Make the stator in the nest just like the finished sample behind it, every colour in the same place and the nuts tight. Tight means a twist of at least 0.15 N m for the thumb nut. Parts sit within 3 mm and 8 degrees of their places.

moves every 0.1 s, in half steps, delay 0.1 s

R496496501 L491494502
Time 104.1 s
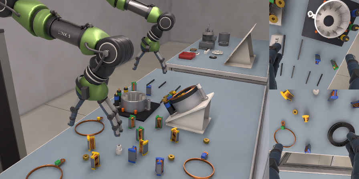C522 R476594409500600500596500471126t500425646i512574647m488574647e419508438 L522594542500600500404500529126t500575645i512426647m488426647e464496555

B502502500
B508506501
B516512503
L499500506 B524518504
R506500508 B531524504
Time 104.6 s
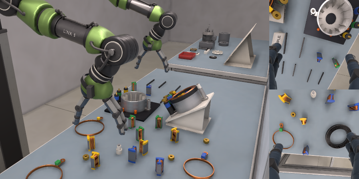C522 R481593411500600500596500472126t500425646i512574647m488574647e423508439 L525593545501600500404500528126t500575645i512426647m488426647e467497557

B536528505
B540532506
B544534507
B546535507
B545535507
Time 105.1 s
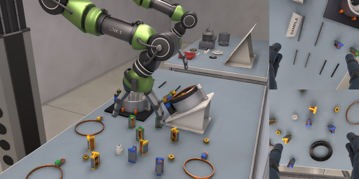C522 R511594425500600500597500474126t500425646i512574647m488574647e449508450 L552594560500600500403500526126t500575645i512426647m488426647e491496569

B544534507
B542532507
B538530506
L490494500 B533526505
B527521504
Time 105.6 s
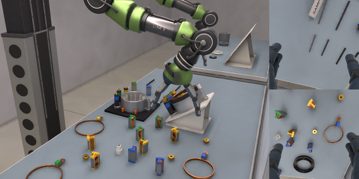C522 R541594440500600500597500476126t500425646i512574647m488574647e478508464 L579594575500600500403500524126t500575645i512426647m488426647e518496583

B520515503
B512509502
hold
hold
hold
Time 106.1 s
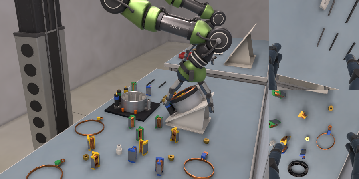C522 R550594445499600500597500477126t500425646i512574647m488574647e490509470 L587594581500600500403500523126t500575645i512426647m488426647e529495589

hold
hold
hold
hold
hold
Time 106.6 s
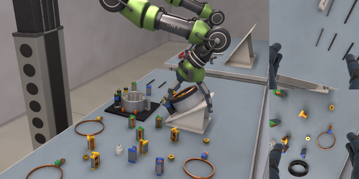C522 R550594444500600500597500477126t500425646i512574647m488574647e490508469 L586594580500600500403500523126t500575645i512426647m488426647e529495589

hold
hold
R499506496494502487500t500505500i500495500m500495500
R500516490489506473500t500512500i500488500m500488500
R474532487483516462500i500489500m500489500
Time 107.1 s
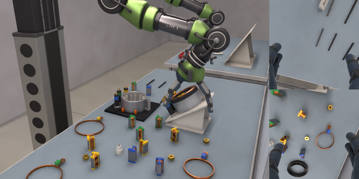C522 R550594444503600499597497477125t500428646i512570647m488570647e489509470 L586594580500600500403500523126t500575645i512426647m488426647e529495589

R440540486482526461500t500511499i500490499m500490499
R399550489484536467500t500511499i500489499m500489499
R371554493489542473500t500511500i500489500m500489500
R355560495493546482500t500512500i500488500m500488500
R354564499497544487500t500513500i500487500m500487500
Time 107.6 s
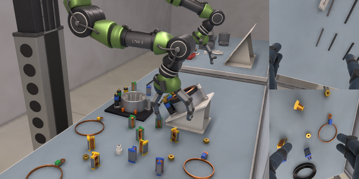C522 R535604441524596485587472459089t500446645i512552647m488552647e462530477 L586594580500600500403500523126t500575645i512426647m488426647e529494589

R370564501500538490500t500512500i500488500m500488500
R394558502501532492500t500512500i500488500m500488500
R429544501499520493500t500512500i500488500m500488500
R460530501499512496500t500512500i500488500m500488500
R480514501t500505500i500497500m500497500
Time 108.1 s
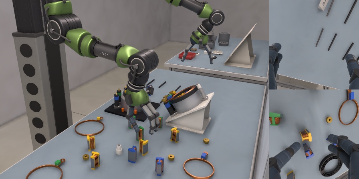C522 R513616441526594478572466440052t500465646i512534647m488534647e439537486 L586594580500600500403500523126t500575645i512426647m488426647e529494589

Rt500507498i500494499m500494499
Rt500503500i500497500m500497500
Rt500504500i500495500m500495500
Rt500502500i500498500m500498500
Rt500513496i500490497m500490497
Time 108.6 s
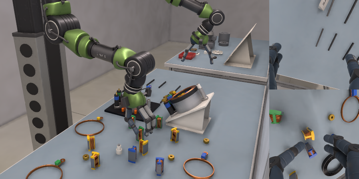C522 R511617441526594478571466439037t500473645i512527646m488527646e437538487 L586594580500600500403500523126t500575645i512426647m488426647e529494589

Rt500503500i500498500m500498500
Rt500509498i500492499m500492499
Rt500494503i500503502m500503502
R498498501t500494502i500503501m500503501
hold
hold
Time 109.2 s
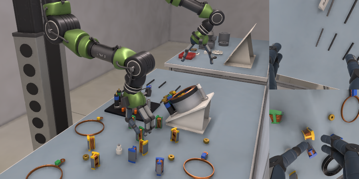C522 R511617441526594478571466439029t500477645i512523646m488523646e437538487 L586594580500600500403500523126t500575645i512426647m488426647e529494589

Rt500499500
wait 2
R500516503500498500500
R502532503500496500500
R502542503
R500542503500496500500
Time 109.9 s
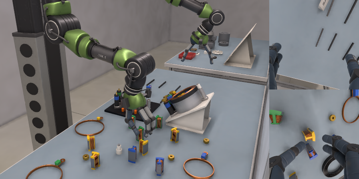C522 R511619441526594478572466440034t500474646i512525647m488525647e438538486 L586594580500600500403500523126t500575645i512426647m488426647e529494589

R498538501
R498536501
R498530501
R498524501
hold
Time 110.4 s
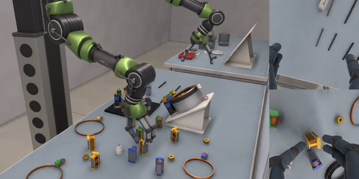C522 R512627441527594478573466441034t500474646i512525647m488525647e441537485 L586594580500600500403500523126t500575645i512426647m488426647e529494589

hold
R497500500
Rt500505500i500496500m500496500
Ri500495500m500495500
Rt500505500
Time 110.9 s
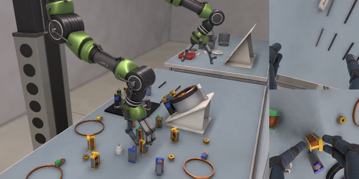C522 R512629441527594479573466441033t500475646i512524647m488524647e441537484 L586594580500600500403500523126t500575645i512426647m488426647e529494589

Ri500495500m500495500
Rt500500499i500500499m500498500
Rt500509497i500494498m500494498
Rt500517494i500488496m500489496
Rt500522491i500484495m500484494
R498498501
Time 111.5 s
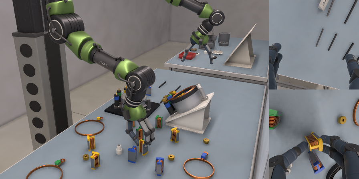C522 R512629441527594479573466441023t500479645i512520646m488520646e441537484 L586594580500600500403500523126t500575645i512426647m488426647e529494589

Ri500484494
hold
hold
R498494501
R498488501
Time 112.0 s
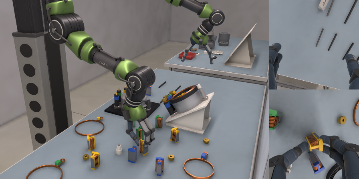C522 R512629441527594479573466441022t500480645i512520646m488519646e441537484 L586594580500600500403500523126t500575645i512426647m488426647e529494589

R498476501
R501464504
R510454515499502498500
R519450533499506498500
R537452563498510497500
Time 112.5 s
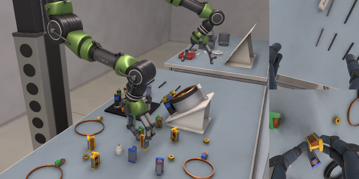C522 R513623442527594478573465441022t500480645i512520646m488519646e440537485 L586594580500600500403500523126t500575645i512426647m488426647e529494589

R550456591496514495500
R549460619496516495500
R539462635496518495500
R519462646499518496500
R502464650500518497500
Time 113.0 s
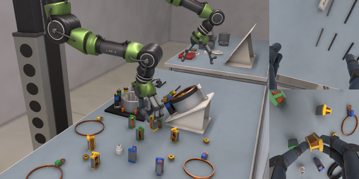C522 R522615463526592472565462434022t500480645i512520646m488519646e438538490 L586594580500600500403500523126t500575645i512426647m488426647e529494589

R486466652502518499500
R476470652503516500500
R467474651504516502500
R460476649506514501500
R453480643506514501500
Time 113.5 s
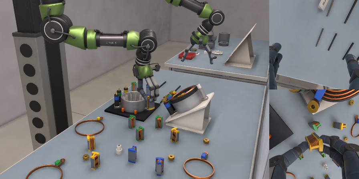C522 R519609494523592470556462427022t500480645i512520646m488519646e431539494 L586594580500600500403500523126t500575645i512426647m488426647e529494589

R448486636507514502500
R449500612505512503500
R459512586505510503500
R471518554
R484516528
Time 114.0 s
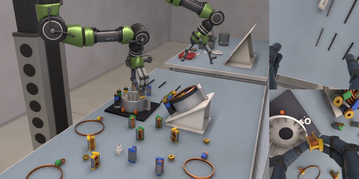C522 R510608518519594470550465421022t500480645i512520646m488519646e426539495 L586594580500600500403500523126t500575645i512426647m488426647e529494589

R493510511
hold
hold
hold
R496500501
R493502501506498501500
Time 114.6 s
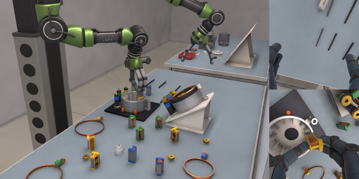C522 R509610520518594471550466420022t500480645i512520646m488519646e426539495 L586594580500600500403500523126t500575645i512426647m488426647e529494589

R493506501508498501500t500519492m500484494
R493508501508498501500
R494512499
R497512500
R497514500501500502500
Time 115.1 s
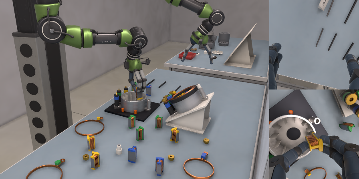C522 R508612521518595475551470420022t500480645i512520646m488519646e425539494 L586594580500600500403500523126t500575645i512426647m488426647e529494589

R498512501
R497514500
R497514500
R497514500
R500512500
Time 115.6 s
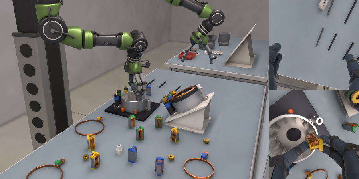C522 R508615521517595476551470420022t500480645i512520646m488519646e426539495 L586594580500600500403500523126t500575645i512426647m488426647e529494589

R497512500
R497512500
R497512500
R498514501
R498514501
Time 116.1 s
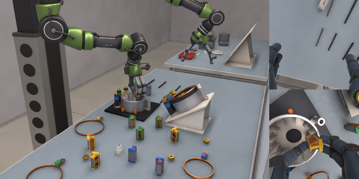C522 R508618521517595476551470420022t500480645i512520646m488519646e427539495 L586594580500600500403500523126t500575645i512426647m488426647e529494589

R497514500
R499512498
R499512498
hold
hold
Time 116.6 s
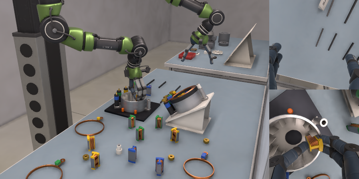C522 R508621521517595475551470420022t500480645i512520646m488519646e428539495 L586594580500600500403500523126t500575645i512426647m488426647e529494589

R497500500
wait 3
Rt500515495i500488497m500488496
Rt500505499i500496499m500496499
Rt500499500i500501500m500501500
Rt500498500i500502500m500502500
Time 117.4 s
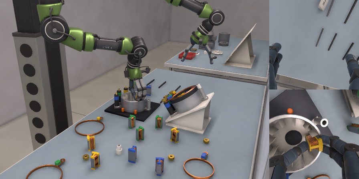C522 R508622521517595476551470420023t500479645i512520646m488519646e428539495 L586594580500600500403500523126t500575645i512426647m488426647e529494589

Ri500502500m500502500
hold
Rt500499500m500502500 Lt500496500i500504500m500504500e496508501
Rt500498500i500501500 L496500498499504496500t500488500i500512500m500512500
R498494501 L495502497498508491500t500488500i500512500m500512500
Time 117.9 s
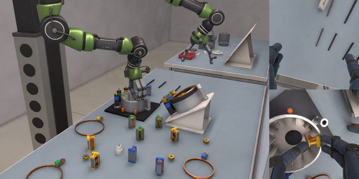C522 R508621521517595476551470420028t500477645i512522646m488522646e428539495 L586594580500600500403500523126t500573646i512429647m488429647e529495589

R497486500 L489508493498520481500t500489500i500511500m500511500
R498478497500498500500t500498500i500502500m500502500 L480514491497534474500t500489500i500511500m500511500
R494474487500490503500 L457522488498554476500t500489500i500511500m500511500
R489472470499480506500 L433524484501572479500t500489500i500511500m500511500
R485474446497462510500 L409526483506584488500t500489500i500511500m500511500
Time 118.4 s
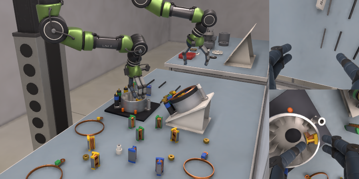C522 R507618520517596476554471421032t500475645i512524646m488524646e427539495 L583597579513599497411513544089t500554646i512448647m488448647e512515590

R482478420496446514500 L392528484509588495500t500489500i500511500m500511500
R481480403493432511500 L382528484512588503500t500489500i500511500m500511500
R484482393493426508500 L376528486515586509500t500489500i500512500m500512500
R484484390492424503500 L373528489516582513500t500488500i500512500m500512500
R485486392488422502500 L370528491512580516500t500488500i500512500m500512500
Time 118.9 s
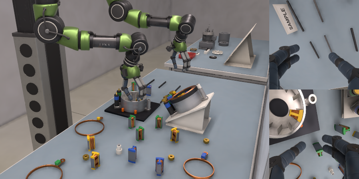C522 R505614502520596481583473451033t500474645i512524646m488524646e424539494 L561603575511599495453509588056t500537646i512464647m488464647e485532590

R482486394487420503500 L370530491511578514500t500496499i500503499m500503499
R480486395485420507500 L374530490510580513500t500487497i500510498m500510498
R476484396484420512500 L382532490506580508500t500496499i500503499m500503499
R470484398484422518500 L390532490504580505500t500487497i500510498m500510498
R466484399485424522500 L406534491501570502500t500502501i500500501m500500501
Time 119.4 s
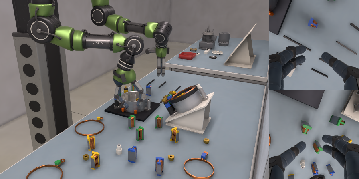C522 R501611481526596487597475505033t500474645i512524646m488524646e419539495 L535609573501600500508500600032t500524644i512475646m488475646e461538596

R461484400486426527500 L424532491500558500500
R457482398489426532500 L449526494500538500500t500506502
R453480397493428533500 L472520497500522500500
R452480395497428531500
R454480391500426526500
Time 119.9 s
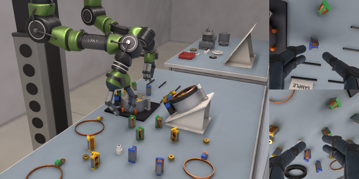C522 R493608460512599492583494555033t500474645i512524646m488525646e418539496 L523615572500600500540500592033t500526645i512475647m488475647e448539603

R457480388501422520500
R460480389502420516500 L496500501
R464482393502422512500
R468484403502428509500
R477488423499444506500
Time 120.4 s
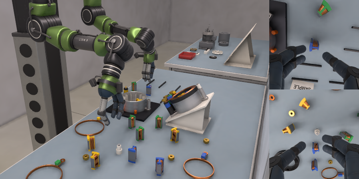C522 R485604438502600500544499590033t500474645i512525646m488525646e418539498 L523615571500600500540500591033t500526646i512475647m488475647e447539604

R486490447500462503500
hold
R496496488497490500500
L498498501
hold
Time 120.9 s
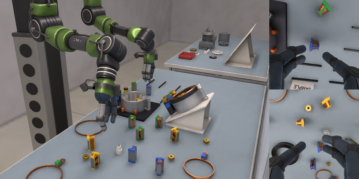C522 R483603430500600500523500597033t500474645i512525646m488525646e419539499 L523615571500600500540500591033t500526646i512475647m488475647e447539604

hold
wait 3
R500500503
hold
hold
hold
